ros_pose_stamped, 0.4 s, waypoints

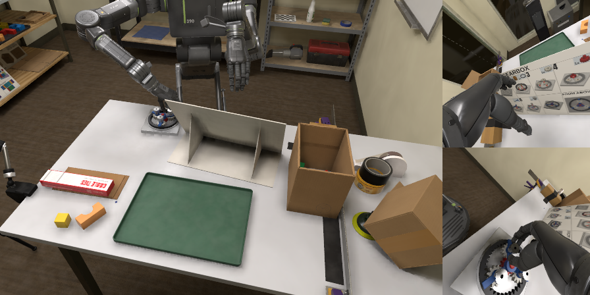R 450 -158 65, -1 -1 -100, 11 99 -1, 28, tips 15 26 124, 24 68 125, 7 68 125, -10 41 63, -22 40 57. L 621 82 305, 0 0 -100, -100 0 0, 96, tips 15 12 123, 21 -106 124, 4 -106 125, -13 -107 122, -28 -104 102. Base. Camera 1589 -76 871, -73 10 -67, 11 99 2
right_pose: {position: {x: 0.4497, y: -0.1582, z: 0.0648}, orientation: {x: -0.054, y: -0.999, z: 0.005, w: 0.003}}
right_gripper: {position: 0.0276}
right_thumb: {thumb_x: 0.0145, thumb_y: 0.0256, thumb_z: 0.1244}
right_index: {index_x: 0.0238, index_y: 0.0680, index_z: 0.1251}
right_middle: {middle_x: 0.0066, middle_y: 0.0685, middle_z: 0.1249}
right_ring: {ring_x: -0.0102, ring_y: 0.0406, ring_z: 0.0632}
right_little: {little_x: -0.0217, little_y: 0.0396, little_z: 0.0570}
left_pose: {position: {x: 0.6206, y: 0.0820, z: 0.3049}, orientation: {x: 0.707, y: -0.707, z: -0.001, w: 0.001}}
left_gripper: {position: 0.0960}
left_thumb: {thumb_x: 0.0150, thumb_y: 0.0120, thumb_z: 0.1231}
left_index: {index_x: 0.0211, index_y: -0.1057, index_z: 0.1242}
left_middle: {middle_x: 0.0040, middle_y: -0.1062, middle_z: 0.1253}
left_ring: {ring_x: -0.0125, ring_y: -0.1069, ring_z: 0.1215}
left_little: {little_x: -0.0281, little_y: -0.1044, little_z: 0.1022}
base: {forward: 0.0000, left: 0.0000, turn_left: 0.000}

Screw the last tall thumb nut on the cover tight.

right_pose: {position: {x: 0.4500, y: -0.1576, z: 0.0649}, orientation: {x: 0.379, y: -0.926, z: 0.001, w: 0.003}}
right_gripper: {position: 0.0279}
right_index: {index_x: 0.0238, index_y: 0.0674, index_z: 0.1253}
right_middle: {middle_x: 0.0062, middle_y: 0.0681, middle_z: 0.1249}
right_ring: {ring_x: -0.0102, ring_y: 0.0405, ring_z: 0.0663}
right_little: {little_x: -0.0217, little_y: 0.0396, little_z: 0.0587}
left_pose: {position: {x: 0.6210, y: 0.0822, z: 0.3050}, orientation: {x: 0.707, y: -0.707, z: 0.000, w: 0.001}}
base: {forward: -0.0001, left: 0.0001, turn_left: 0.000}
